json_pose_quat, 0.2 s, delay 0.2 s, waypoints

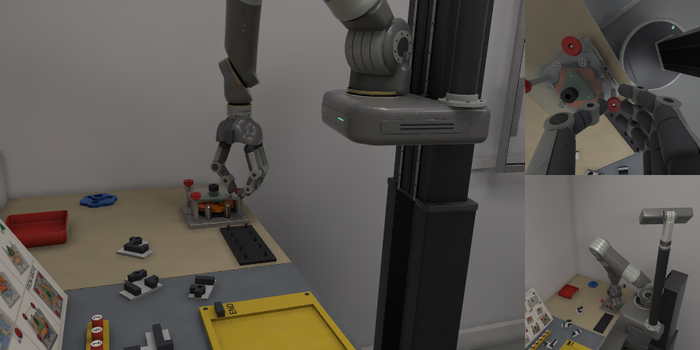R 356 -99 95, 0 0 -100, -88 47 0, 20, tips 0 -20 174, 30 17 176, 0 23 178, -30 17 176. Base. Camera 500 1081 467, -16 -95 -28, -99 16 2
{"arm": {"position": [0.356, -0.099, 0.095], "rotation": [0.001, 0.514, -0.858, -0.002], "gripper": 0.020, "thumb": [0.000, -0.020, 0.174], "index": [0.030, 0.017, 0.176], "middle": [0.000, 0.023, 0.178], "ring": [-0.030, 0.017, 0.176]}, "base": [0.000, 0.000, 0.000]}

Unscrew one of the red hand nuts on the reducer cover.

{"arm": {"position": [0.356, -0.097, 0.096], "rotation": [0.002, 0.826, -0.563, -0.001], "gripper": 0.005, "thumb": [0.000, -0.012, 0.172], "index": [0.030, 0.014, 0.176], "middle": [0.000, 0.013, 0.175], "ring": [-0.030, 0.013, 0.176]}}
